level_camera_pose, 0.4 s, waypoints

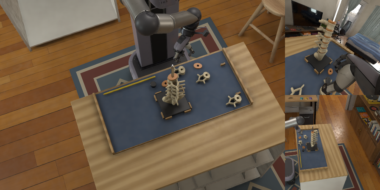R 81 1520 897, 23 90 -36, -85 1 -52, 25, tips 13 13 90, 13 65 91, 5 36 62, -8 34 55. Base. Camera 2475, -7 90 43, 100 7 0
R520880474523590464415501448025t500500500i500500500m500500500r500500500 B500500500

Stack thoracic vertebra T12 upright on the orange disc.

R516908484516589457406501467025t500499500r500500499
